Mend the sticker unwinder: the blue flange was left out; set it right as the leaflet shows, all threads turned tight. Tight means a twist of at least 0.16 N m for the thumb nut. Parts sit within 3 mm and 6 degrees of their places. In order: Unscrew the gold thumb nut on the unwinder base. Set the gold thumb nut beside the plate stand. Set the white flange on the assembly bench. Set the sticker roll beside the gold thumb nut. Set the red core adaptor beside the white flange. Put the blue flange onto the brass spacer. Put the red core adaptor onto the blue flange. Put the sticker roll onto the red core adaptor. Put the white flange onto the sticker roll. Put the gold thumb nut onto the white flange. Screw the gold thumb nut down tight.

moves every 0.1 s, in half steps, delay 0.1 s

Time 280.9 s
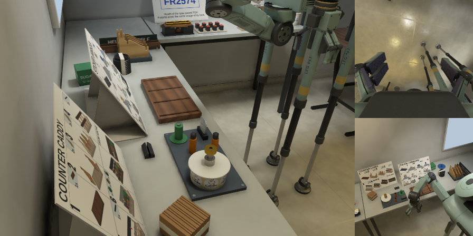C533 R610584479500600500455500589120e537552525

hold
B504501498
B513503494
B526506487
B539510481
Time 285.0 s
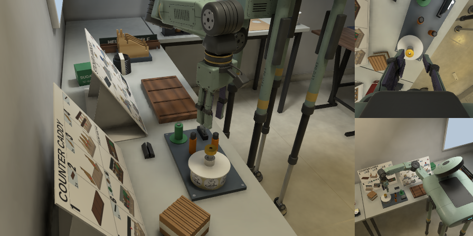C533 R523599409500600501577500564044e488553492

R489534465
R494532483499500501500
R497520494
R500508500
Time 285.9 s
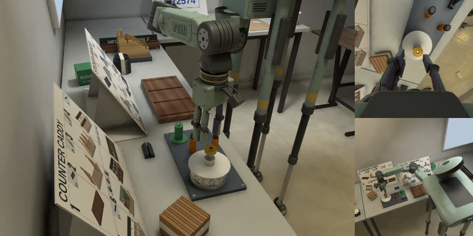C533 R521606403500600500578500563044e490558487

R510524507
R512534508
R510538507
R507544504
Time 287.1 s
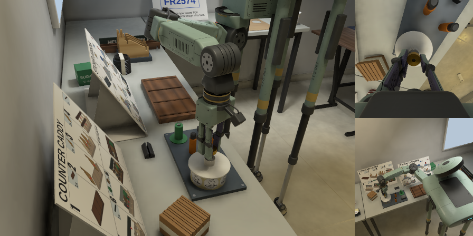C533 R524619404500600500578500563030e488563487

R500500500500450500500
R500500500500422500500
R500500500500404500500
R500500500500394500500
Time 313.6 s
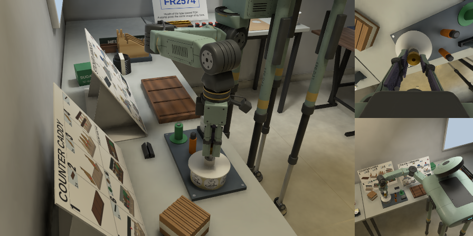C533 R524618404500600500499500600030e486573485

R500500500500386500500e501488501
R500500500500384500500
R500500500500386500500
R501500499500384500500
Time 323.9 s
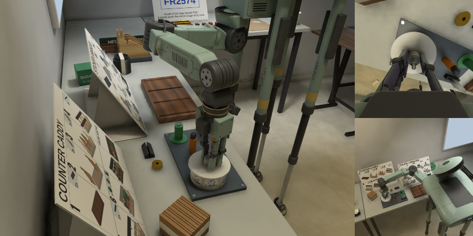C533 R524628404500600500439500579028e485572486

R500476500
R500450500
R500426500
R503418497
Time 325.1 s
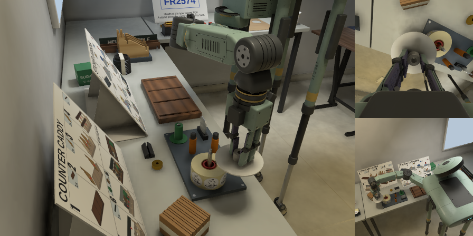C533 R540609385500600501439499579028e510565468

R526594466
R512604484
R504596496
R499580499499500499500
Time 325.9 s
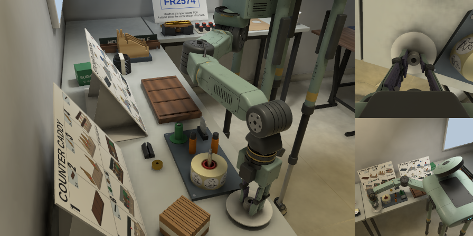C533 R547641377500600500439500579028e515581462

R500508500
hold
hold
R500502500500500500515
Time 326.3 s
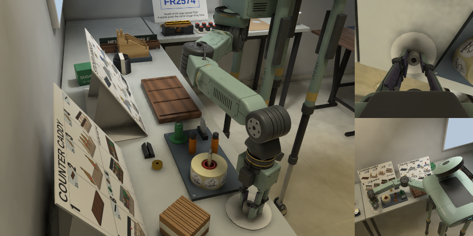C533 R547643377500600500439500579028e515582462

hold
hold
hold
hold
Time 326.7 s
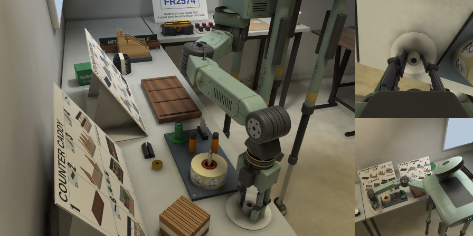C533 R547643377500600500439500579043e515582462

hold
R500496500
R500482500
R500464500
R500444500
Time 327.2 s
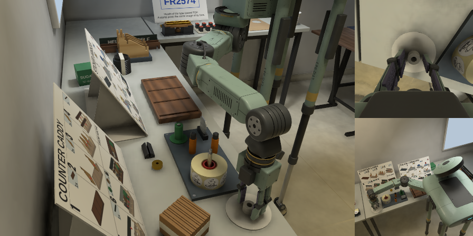C533 R547641377500600500439500579043e515581462

R499428501500500500540
R496412504500500500540
R491406513500500500540
R474414531500500500540
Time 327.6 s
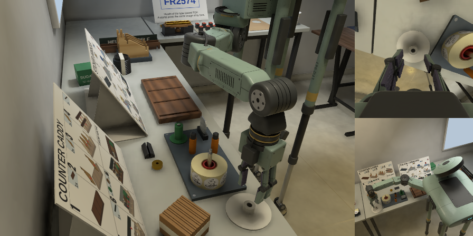C533 R547625378500600500439500579054e516574462

R455432548500500500540
R440456565503500500540
R436480572503500500540
R435496576501500499536
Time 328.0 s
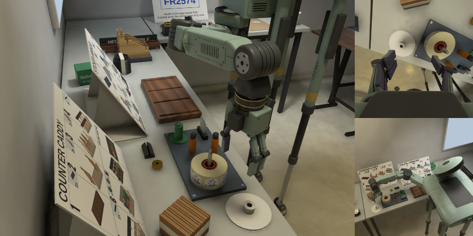C533 R537612389500600500439500579089e506566470

R438504573
R447518560
R462534544
R482560522
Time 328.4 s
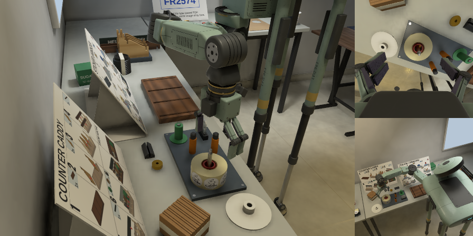C533 R525614403500600499439501579120e490565484

R495580506
R499588501
R500580500
R500564500
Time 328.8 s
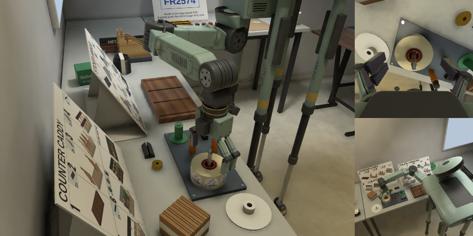C533 R524630404500600500439500579120e485572486

R500550500500500500468
R500526500
R500510500
hold
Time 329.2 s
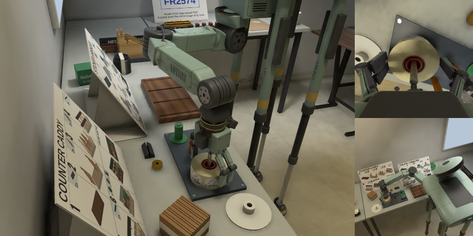C533 R524639404501600500439500579111e484577486

hold
hold
R500476500
R500448500
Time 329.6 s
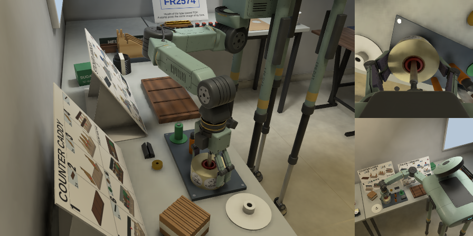C533 R524639404501600500439500579099e484578486

R500416500
R500398500
R500394500
R497404500
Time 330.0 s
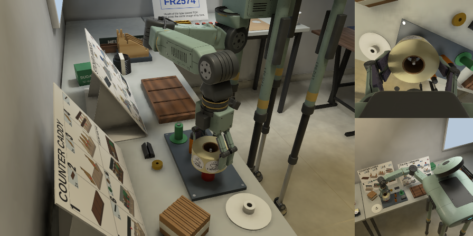C533 R524621404501600500439500579099e486570486

R480428495
R459450489
R428474480
R407490477
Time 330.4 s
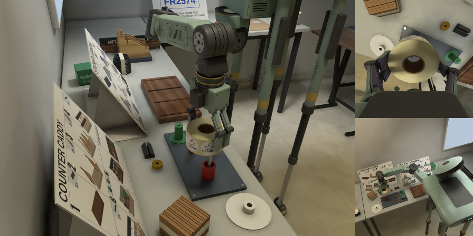C533 R518607403501600500439500579099e488563487

R396504474
R400520476
R414546478
R434572483
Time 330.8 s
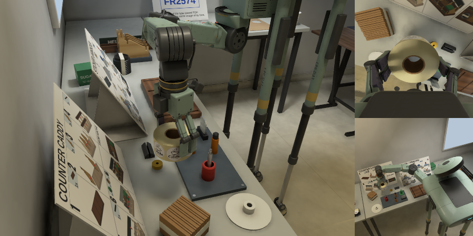C533 R497610398501600501439500579098e488565486

R460592490
R481602496
R496590499
R500576500
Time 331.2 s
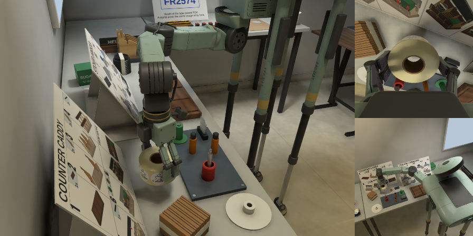C533 R489629396501600500439500579099e485574485

R500556500
R501540501
R500524500
R500516500
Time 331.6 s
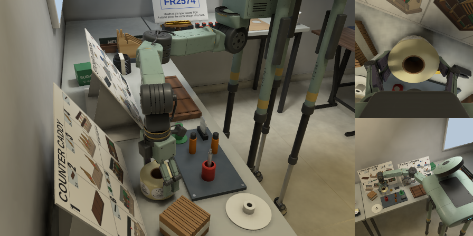C533 R489640396501600500439500579099e484581486

R500508500
hold
hold
R500502500500500500514
hold
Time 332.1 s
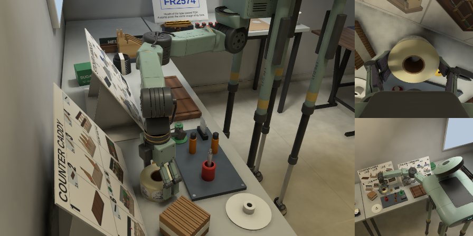C533 R489642396501600500439500579099e484582486

hold
hold
hold
hold
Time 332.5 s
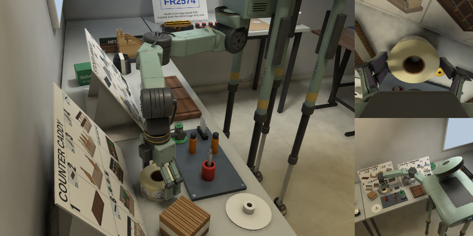C533 R489642396500600500439500579113e484582486

R500492500
R500476500
R500456500
R500440500
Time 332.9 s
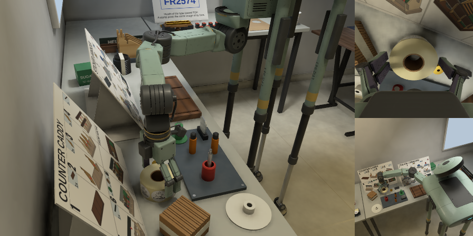C533 R489639396501600500439500579113e484581486

R504424501500500500460
R511412502500500500460
R527410506500500500460
R550422514500500500460
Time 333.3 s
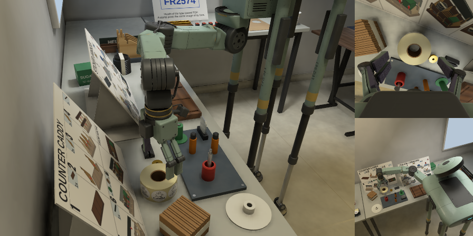C533 R491622396500600500439500579106e485573486

R573442518501498501460
R586470522501500501460
R593490523
R597498525
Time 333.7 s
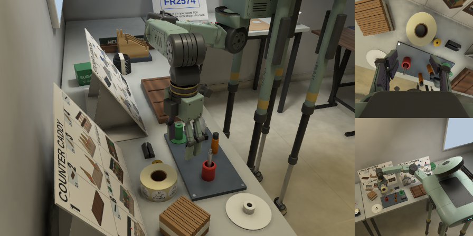C533 R507612400499600500439500579071e486566487

R584508521
R564522516
R540542510
R519562504
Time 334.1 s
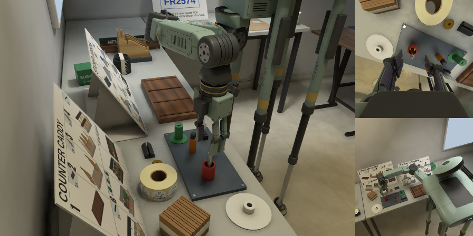C533 R523615404499600500439500579054e487565486

R503572500
R499576501
R500564500
R500546500
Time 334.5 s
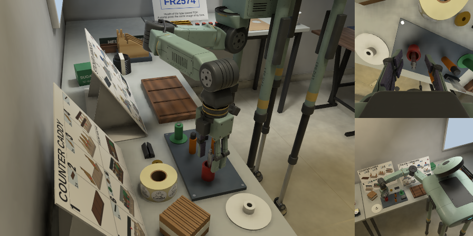C533 R524630404500600500439499579054e485572486

R500528500499500499472
R500514500
hold
hold
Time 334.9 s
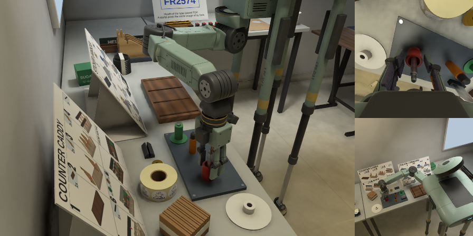C533 R524635404500600500439500579045e485576486

hold
hold
hold
hold
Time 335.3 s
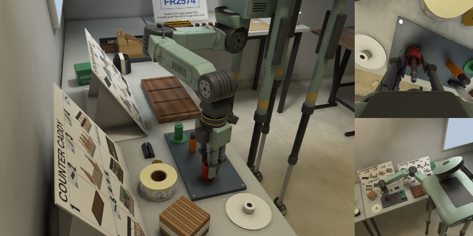C533 R524635404500600500439500579036e484576486

R500476500
R500448500
R500418500
R500402500
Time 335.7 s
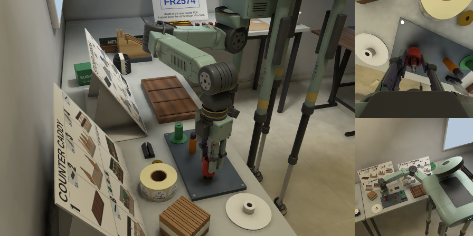C533 R524628404500600500439501579036e485573486

R500398500
R501408496
R500428476
R501452449
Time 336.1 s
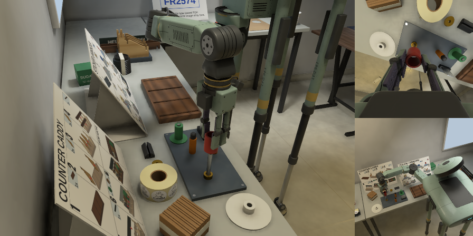C533 R524608404501600499439501579036e488564486

R500480421501500501500
R500504400
R501542405
R501574428
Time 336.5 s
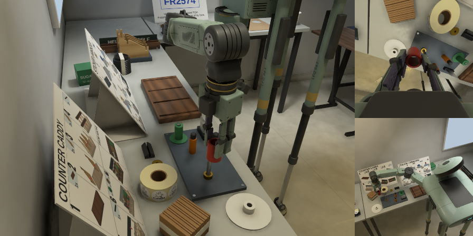C533 R524605386501600501439500579035e502563474

R498600458
R498608479
R498598493
R499580499
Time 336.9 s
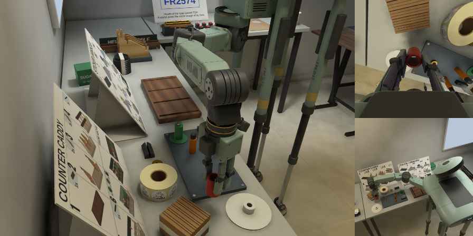C533 R524625378500600501439499579035e509572467

R499556501
R500542500
R500526500
R501520501
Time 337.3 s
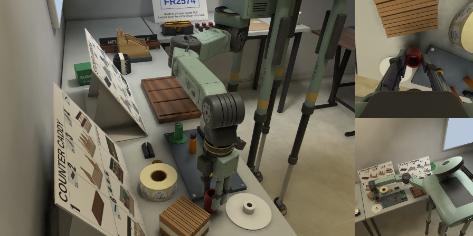C533 R524637378500600500439500579035e506579467

R500510500
hold
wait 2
R500502500500500500515
hold
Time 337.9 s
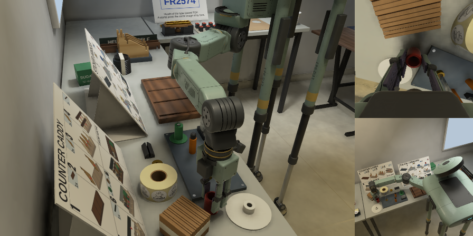C533 R524638378500600500439500579036e506580467

hold
hold
hold
hold
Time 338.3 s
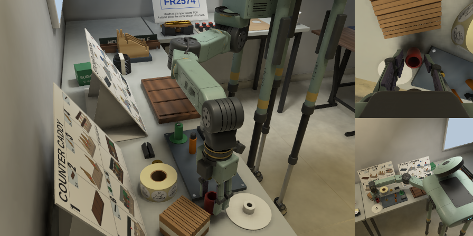C533 R524639378500600500439500579051e506580467

R500484500
R500460500
R500430503500502500491
R500408506500506500500
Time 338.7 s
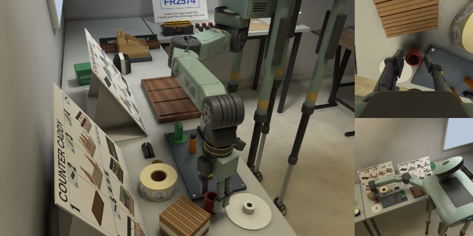C533 R523635378500600500439500579051e506578467

R492402520500510500500
R482408543500512500500
R469430569500512500500
R464458589501512499500
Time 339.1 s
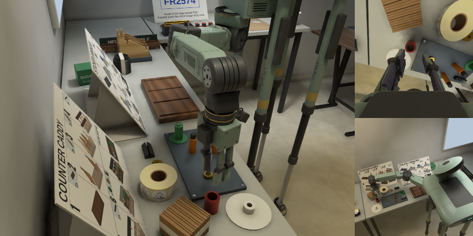C533 R522615383500600500444500583042e504568471

R459484601503514500500
R457496605503514500500
R456500606501512499500
R456502606501512499500
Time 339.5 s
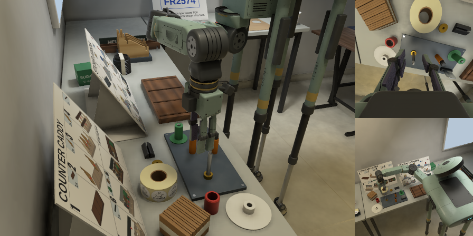C533 R514609403499600499452500588042e487563488

R457502605501512499500
R459502606504512498500
R457502605504512498500
R456502606501512499500
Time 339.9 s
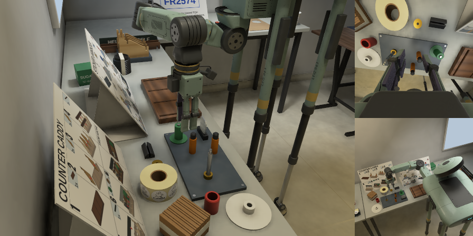C533 R505609425500600499460501592042e474562509

R456502606501514499500
R457502605501514499500
R459502604503512500500
R458502608503512500500
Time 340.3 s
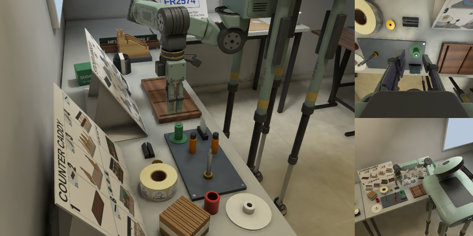C533 R496610447500600499469501595042e467563532

R457500605501512499500
R457500605501512499500
R459500604501512499500
R457502605503512500500e523510611
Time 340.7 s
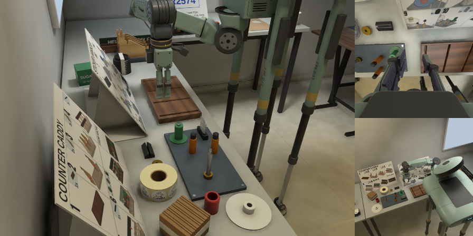C533 R487609469500600499477501597042e467565556

R457502605503512500500e540486613
R457500605501512499500e548488613
R457500605501512499500e549504606
R459502604501512499500e550514596
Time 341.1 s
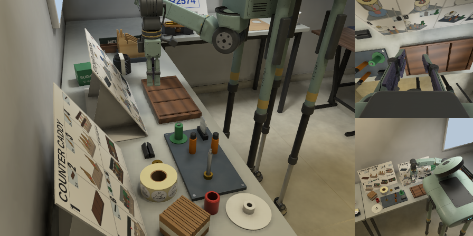C533 R479610492500600499486500599042e475565581

R457502605503514500500e566490594
R457500605501514501500e571490588
R457498605501512501500e567506578
R459500604500512500500e569500567
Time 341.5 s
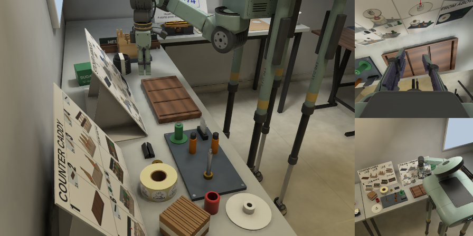C533 R470610514500600500495500600042e488565601

R459500604501512499500e575486561
R459500604503512500500e569492553
R457500602501512501500
R456500604501512501500e554512539
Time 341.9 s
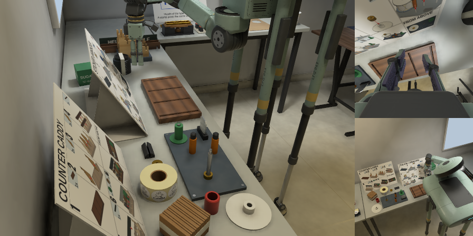C533 R461610536500600500504500600042e503565614

R456500601500512500500e556484528
R452500600500512500500e547480519
R444500598501512501500
R437500592501512501500
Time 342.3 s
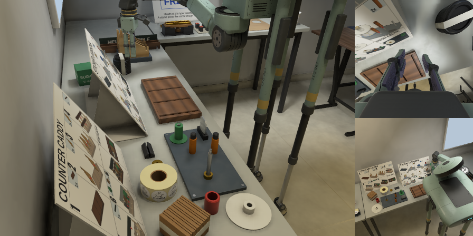C533 R451610558501600499513501599042e514564621

R427500588503514500500
R422500578503512500500
R414500570501512501500
R409502563501512501500
